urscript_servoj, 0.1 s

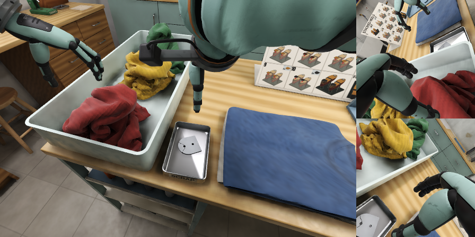R joints 125 53 -70 114 119 -118 131, 513 -38 195, 0 0 -100, 100 -6 0, 71, tips 13 -3 104, 18 81 105, 4 81 105. L joints 90 76 -33 99 146 -104 13, 529 207 219, 0 0 -100, -32 95 0, 70, tips 13 2 105, 18 -81 105, 3 -81 105. Torso joints 105. Base. Head 0 29. Camera 255 1 399, 67 0 -74, 0 -100 0
servoj([2.1866, 0.9226, -1.2218, 1.9870, 2.0725, -2.0589, 2.2821]) # right
rq_move(30) # right
set_thumb([0.013, -0.003, 0.104]) # right
set_index([0.018, 0.081, 0.105]) # right
set_middle([0.004, 0.081, 0.105]) # right
servoj([1.5778, 1.3218, -0.5758, 1.7310, 2.5558, -1.8179, 0.2258]) # left
rq_move(33) # left
set_thumb([0.013, 0.002, 0.105]) # left
set_index([0.018, -0.081, 0.105]) # left
set_middle([0.003, -0.081, 0.105]) # left
set_torso([0.105])
set_base([0.000, 0.000, 0.0000])
set_head([-0.0010, 0.4986])

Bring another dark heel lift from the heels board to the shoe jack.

servoj([2.2368, 0.9320, -1.2565, 1.8883, 2.1195, -2.1079, 2.3094]) # right
rq_move(29) # right
servoj([1.5781, 1.3208, -0.5762, 1.7298, 2.5552, -1.8180, 0.2254]) # left
set_middle([0.004, -0.081, 0.105]) # left
set_base([0.000, 0.000, 0.0001])
